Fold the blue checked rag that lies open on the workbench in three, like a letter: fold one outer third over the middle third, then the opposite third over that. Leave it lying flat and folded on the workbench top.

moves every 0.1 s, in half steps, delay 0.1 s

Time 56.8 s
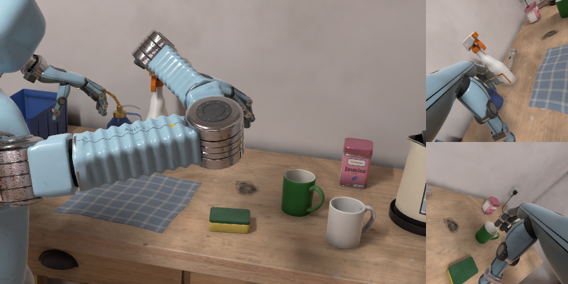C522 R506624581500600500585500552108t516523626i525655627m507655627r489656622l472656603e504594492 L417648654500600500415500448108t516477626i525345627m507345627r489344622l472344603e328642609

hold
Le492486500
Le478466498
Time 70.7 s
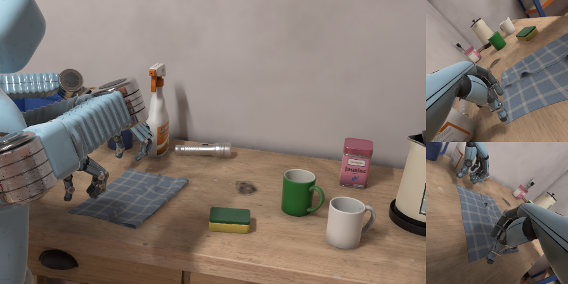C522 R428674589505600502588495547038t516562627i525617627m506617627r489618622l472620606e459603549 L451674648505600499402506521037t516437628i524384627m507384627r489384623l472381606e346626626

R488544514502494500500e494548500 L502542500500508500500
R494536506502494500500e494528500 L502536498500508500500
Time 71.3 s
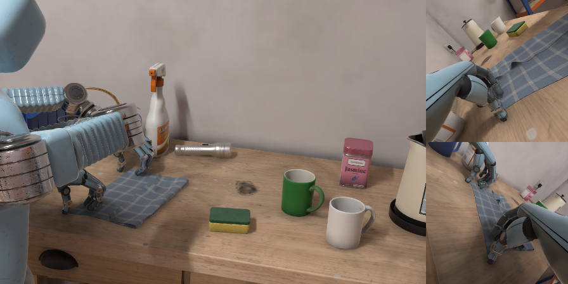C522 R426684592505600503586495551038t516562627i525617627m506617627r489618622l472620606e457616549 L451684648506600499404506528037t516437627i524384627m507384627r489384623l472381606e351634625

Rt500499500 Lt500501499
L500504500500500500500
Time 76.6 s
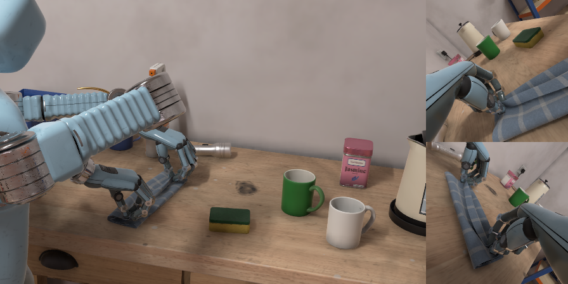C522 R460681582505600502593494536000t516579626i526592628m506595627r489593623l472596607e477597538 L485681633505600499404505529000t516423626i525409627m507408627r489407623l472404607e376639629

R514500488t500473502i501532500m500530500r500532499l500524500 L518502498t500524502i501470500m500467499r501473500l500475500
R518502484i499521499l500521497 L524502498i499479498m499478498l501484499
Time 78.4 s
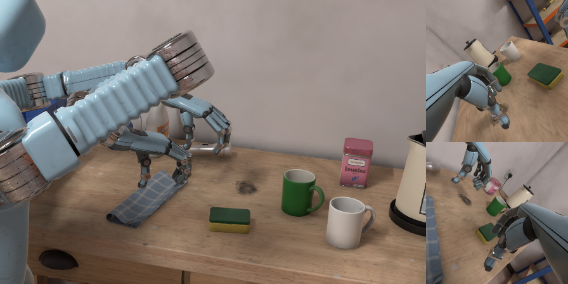C522 R477652570505600502593494536062t516550628i524628628m507628627r489629623l472632606e488571514 L500652619505600499404505529062t516450628i525372627m507372628r489371622l472368606e391626632

R500492500
hold
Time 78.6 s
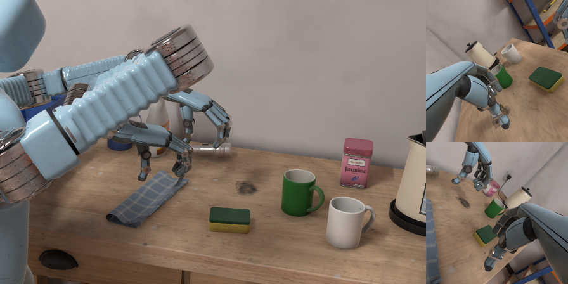C522 R477648570505600502593494536062t516550628i524628628m507628627r489629623l472632606e488569512 L500649618505600499404505529062t516450628i525372627m507372628r489371622l472368606e391625632

hold
hold
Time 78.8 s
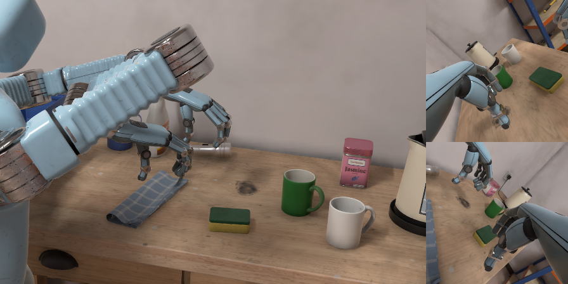C522 R477649570505600502593494536062t516550628i524628628m507628627r489629623l472632606e488569512 L500648618505600499404505529062t516450628i525372627m507372628r489371622l472368606e391625632

hold
hold
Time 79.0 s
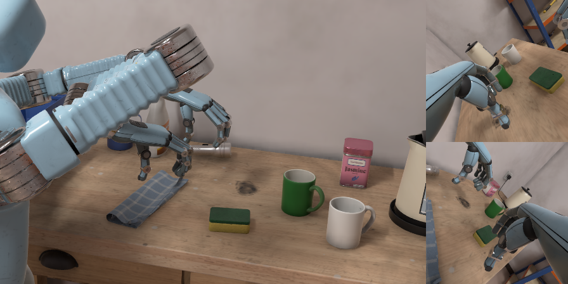C522 R477649570505600502593494536062t516550628i524628628m507628627r489629623l472632606e488569512 L500648618505600499404505529062t516450628i525372627m507372628r489371622l472368606e391625632

hold
hold
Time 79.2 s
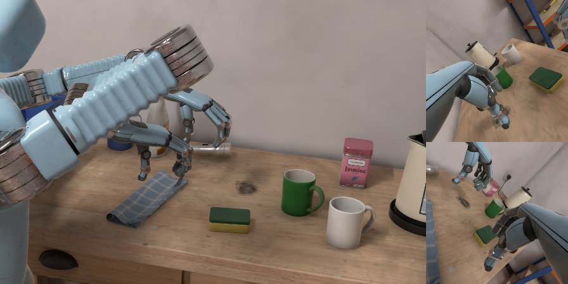C522 R477649570505600502593494536062t516550628i524628628m507628627r489629623l472632606e488569512 L500648618505600499404505529062t516450628i525372627m507372628r489371622l472368606e391625632

hold
hold
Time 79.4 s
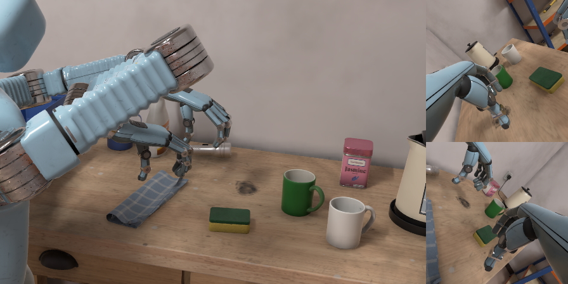C522 R477649570505600502593494536062t516550628i524628628m507628627r489629623l472632606e488569512 L500648618505600499404505529062t516450628i525372627m507372628r489371622l472368606e391625632

hold
hold
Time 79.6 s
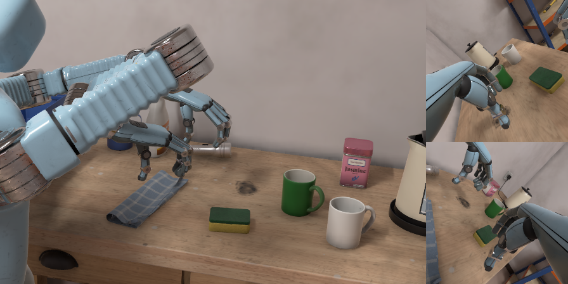C522 R477649570505600502593494536062t516550628i524628628m507628627r489629623l472632606e488569512 L500648618505600499404505529062t516450628i525372627m507372628r489371622l472368606e391625632

done
